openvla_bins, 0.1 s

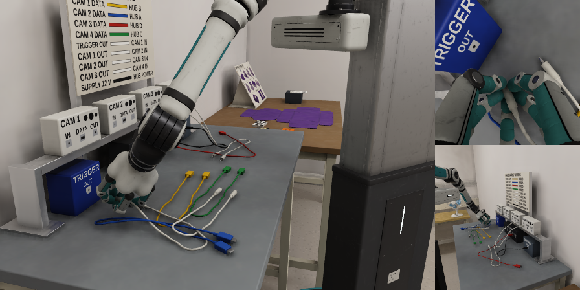R -224 121 840, -49 60 63, 57 77 -29, 11, tips 0 -16 145, 13 -4 143, 8 10 144, -8 10 143, -13 -4 143. Base. Camera 401, 0 -96 -29

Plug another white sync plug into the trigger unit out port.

128 128 128 128 128 128 0 128 128 128 128 128 128 128 128 128 128 128 128 129 129 128 128 128 128
